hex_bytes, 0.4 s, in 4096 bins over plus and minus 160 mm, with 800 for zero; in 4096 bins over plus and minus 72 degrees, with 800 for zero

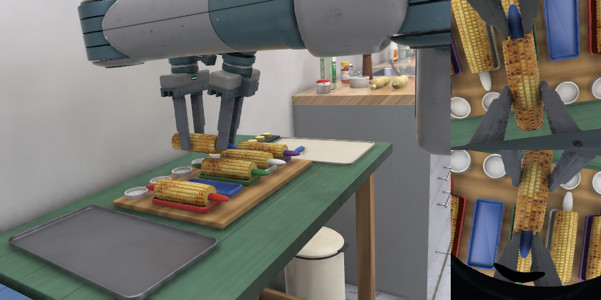R -20 216 903, -23 96 16, 57 0 82, 18. L -101 219 960, -1 100 1, -57 0 -82, 44. Base. Camera 321, -3 25 97, 99 10 0

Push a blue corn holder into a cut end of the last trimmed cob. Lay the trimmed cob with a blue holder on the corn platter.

77B7FB7B97F47B57F4FF5800800800800800800BB5800800800
